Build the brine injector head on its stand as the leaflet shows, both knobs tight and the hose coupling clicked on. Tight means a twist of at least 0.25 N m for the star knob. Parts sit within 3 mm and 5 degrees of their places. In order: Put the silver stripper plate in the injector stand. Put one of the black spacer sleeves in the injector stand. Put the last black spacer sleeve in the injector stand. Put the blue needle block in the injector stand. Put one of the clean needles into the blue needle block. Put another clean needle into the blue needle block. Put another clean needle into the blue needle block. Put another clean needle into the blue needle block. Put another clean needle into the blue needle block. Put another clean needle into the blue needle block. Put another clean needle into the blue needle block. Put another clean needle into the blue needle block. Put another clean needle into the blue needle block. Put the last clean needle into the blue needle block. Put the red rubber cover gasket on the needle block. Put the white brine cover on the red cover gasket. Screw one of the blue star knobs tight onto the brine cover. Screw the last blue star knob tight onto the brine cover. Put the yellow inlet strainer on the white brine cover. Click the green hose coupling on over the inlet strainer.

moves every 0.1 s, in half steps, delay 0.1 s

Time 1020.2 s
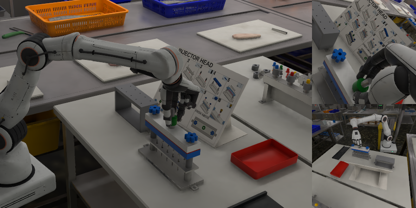C528 R521690587499600499546501589029t523540677i535590678m508589678r485561579l469559572e411630580

Rt499492500i499509500m500510500r500498505l501498505
Rm501510500l501498504
Rt499496500m501506500r501497510l501497508
Ri500501500r500499506l501499505
Rt500501500r500501505
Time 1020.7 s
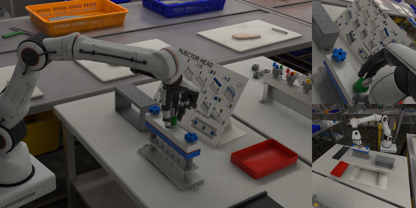C528 R521691587499600499546501589045t522533677i534599678m509599678r486558587l469556578e411630580

Rr500500503l501500502
Rr500500503l500500502
Ri499500500l500500502
Rr500499502l500500503
R498496501
R497494499
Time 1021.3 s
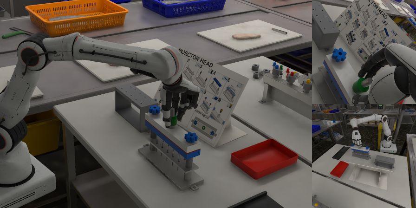C528 R521691587499600499546501589044t522534677i533599678m509599678r486558593l469556583e411630580

R496488500r500499501
R496480501
R496476501501500497500
R496476501
R496478500499500498500
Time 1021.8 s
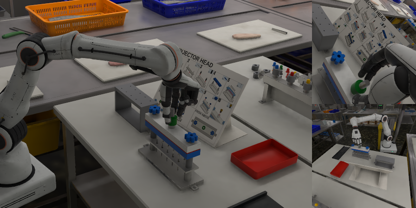C528 R520687587500600500546500589044t522534677i533599678m509599678r486557594l470556584e411630580

R498484501499500498500
R498490501
hold
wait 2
Rt500507500i500494500m500495500
Rt500513500i500488500m500489500
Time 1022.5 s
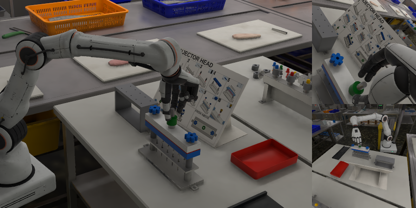C528 R520684587501600500546500589044t522534677i533599678m509599678r486557594l470556584e410630580

Rt500513500i500487500m500488500
Rt500511500m500488500
Rt500505500i500494500m500495500
Rt500501500i500498500m500499500
Rt500505498i500495499m500498499r500500498l501500499
